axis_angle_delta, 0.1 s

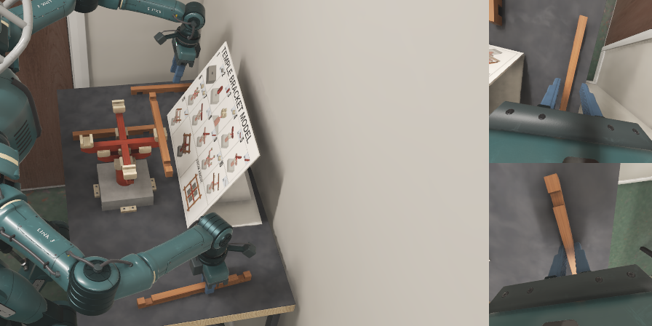R 502 -336 858, 0 0 -100, 11 -99 0, 15. L 550 363 905, -21 1 -98, 3 100 0, 38. Base. Camera 233 -1152 2200, 24 64 -73, 96 -24 11

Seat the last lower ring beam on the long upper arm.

right position: 0.0 0.1 0.5; gripper: 0.8
left position: 0.0 0.0 0.0
